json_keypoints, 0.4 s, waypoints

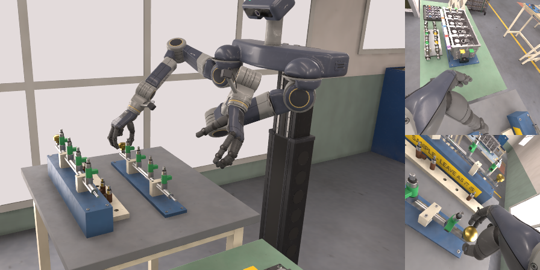R 495 -328 95, -1 0 -100, 100 6 -1, 43, tips 15 18 124, 24 75 125, 7 76 125, -10 41 66, -21 39 59. L 475 267 273, 66 -31 -68, -6 -93 36, 96, tips 15 12 123, 21 -106 124, 4 -106 125, -13 -107 122, -28 -104 102. Base. Camera 1065 1145 647, -52 -80 -31, -85 53 4
{"right": {"points": [495.9, -328.0, 215.3, 463.1, -330.4, 95.6, 526.2, -326.5, 95.0], "thumb": [14.8, 17.6, 124.5], "index": [23.7, 75.5, 125.2], "middle": [6.6, 76.1, 125.1], "ring": [-9.8, 40.6, 65.7], "little": [-21.4, 39.1, 59.3]}, "left": {"points": [395.7, 304.4, 354.5, 471.6, 213.3, 293.7, 478.9, 321.3, 251.8], "thumb": [15.0, 12.0, 123.1], "index": [21.1, -105.7, 124.2], "middle": [4.0, -106.3, 125.3], "ring": [-12.6, -106.9, 121.6], "little": [-28.1, -104.4, 102.2]}, "base": [0.0, 0.0, 0.000]}

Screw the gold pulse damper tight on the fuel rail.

{"right": {"points": [497.6, -328.9, 215.9, 469.5, -346.1, 96.3, 523.5, -313.6, 95.5], "thumb": [14.8, 17.7, 124.5], "middle": [6.6, 76.2, 125.0], "ring": [-9.8, 40.7, 65.9], "little": [-21.2, 39.1, 59.4]}, "left": {"points": [395.5, 304.4, 354.7, 471.4, 213.2, 293.9, 478.7, 321.1, 251.9]}, "base": [0.0, 0.1, 0.000]}
